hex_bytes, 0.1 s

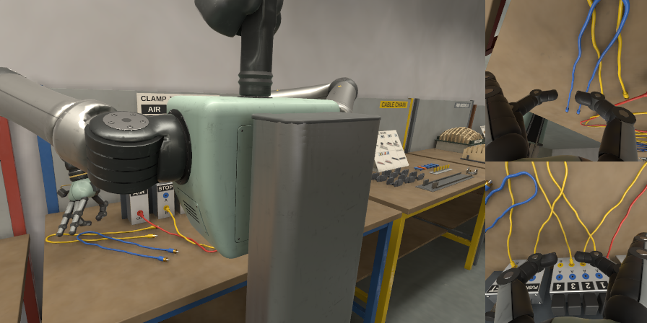R 74 347 1126, -4 100 6, -82 1 -57, 24, tips 0 -22 129, 23 101 130, 0 20 131, -23 101 131. L -459 429 822, 26 96 -13, 26 6 96, 24, tips 0 22 129, 23 -103 129, 0 -20 131, -23 -102 129. Base. Camera 527, 1 25 97, 100 -4 0

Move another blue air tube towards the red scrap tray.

8077EC8037F77FB801CFE8008008008008008008008008008008008007EE8097FC800800800CF28008008008008008008008008008008008007FE7F87FE
